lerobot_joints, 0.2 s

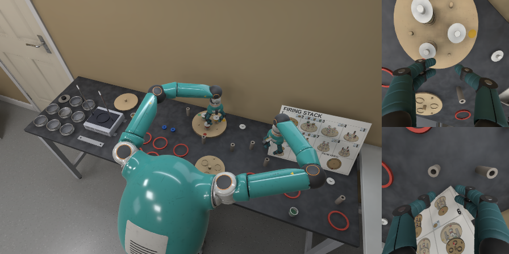R joints 122 99 -92 108 103 -83 -20, 479 -383 100, 1 0 -100, 59 81 0, 36, tips 0 -27 145, 12 26 147, -12 26 147. L joints 138 32 -99 72 -66 77 4, 562 -41 105, 2 -2 -100, 50 -87 3, 36, tips 0 27 145, 12 -26 146, -12 -26 146. Torso joints 342. Base. Camera -323 -292 1200, 57 26 -78, 37 -93 -5
{"right_j1.pos": 122.1, "right_j2.pos": 99.4, "right_j3.pos": -91.6, "right_j4.pos": 108.1, "right_j5.pos": 103.0, "right_j6.pos": -82.6, "right_j7.pos": -20.0, "right_grip.pos": 29, "right_thumb_x.pos": 0.0, "right_thumb_y.pos": -27.3, "right_thumb_z.pos": 145.2, "right_index_x.pos": 11.5, "right_index_y.pos": 26.1, "right_index_z.pos": 146.7, "right_middle_x.pos": -11.5, "right_middle_y.pos": 26.0, "right_middle_z.pos": 146.9, "left_j1.pos": 137.6, "left_j2.pos": 32.2, "left_j3.pos": -98.7, "left_j4.pos": 71.8, "left_j5.pos": -65.6, "left_j6.pos": 76.9, "left_j7.pos": 3.8, "left_grip.pos": 28, "left_thumb_x.pos": 0.0, "left_thumb_y.pos": 26.8, "left_thumb_z.pos": 145.4, "left_index_x.pos": 11.5, "left_index_y.pos": -26.0, "left_index_z.pos": 146.3, "left_middle_x.pos": -11.5, "left_middle_y.pos": -26.2, "left_middle_z.pos": 146.1, "t1.pos": 342.0, "forward.pos": 0.0, "left.pos": 0.0, "turn_left.pos": 0.0}

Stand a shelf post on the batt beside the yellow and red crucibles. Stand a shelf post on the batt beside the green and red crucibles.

{"right_j1.pos": 120.3, "right_j2.pos": 107.1, "right_j3.pos": -91.4, "right_j4.pos": 109.9, "right_j5.pos": 103.0, "right_j6.pos": -82.9, "right_j7.pos": -26.2, "right_grip.pos": 29, "right_thumb_x.pos": 0.0, "right_thumb_y.pos": -27.5, "right_thumb_z.pos": 145.2, "right_index_x.pos": 11.5, "right_index_y.pos": 26.4, "right_index_z.pos": 146.7, "right_middle_x.pos": -11.5, "right_middle_y.pos": 26.1, "right_middle_z.pos": 146.8, "left_j1.pos": 139.4, "left_j2.pos": 27.0, "left_j3.pos": -98.3, "left_j4.pos": 72.1, "left_j5.pos": -64.6, "left_j6.pos": 76.7, "left_j7.pos": 9.3, "left_grip.pos": 29, "left_thumb_x.pos": 0.0, "left_thumb_y.pos": 26.7, "left_thumb_z.pos": 145.3, "left_index_x.pos": 11.5, "left_index_y.pos": -26.2, "left_index_z.pos": 146.2, "left_middle_x.pos": -11.5, "left_middle_y.pos": -26.4, "left_middle_z.pos": 146.1, "t1.pos": 341.5, "forward.pos": 0.0, "left.pos": 0.0, "turn_left.pos": 0.0}
